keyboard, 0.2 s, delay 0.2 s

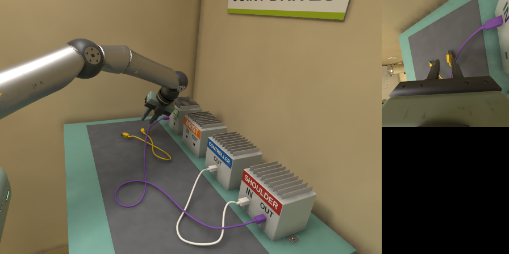R -147 411 976, -52 81 26, 84 45 29, 28. Camera 484, 3 41 91, 100 -8 0

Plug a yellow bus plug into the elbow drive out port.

> a1 f2
